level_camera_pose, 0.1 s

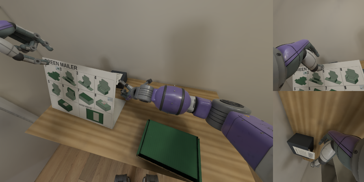R -96 428 395, -76 0 65, 0 100 0, 51, tips 15 1 125, 15 90 126, 6 44 75, -10 40 66. L -294 149 281, 42 82 39, -1 44 -90, 22, tips 15 -21 124, 15 -72 125, 7 -44 75, -10 -40 66. Base. Head 0 50. Camera 1309, 0 76 64, 100 0 0
R476607349424500565500600500051t500500500i500500500m500500500r500500500 L426537320542582539499544410022t500500500i500500500m500500500r500500500 B500500500 E500500

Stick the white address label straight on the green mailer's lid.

R473608351422500563500600500037t500512500i500492500 Lr500500501
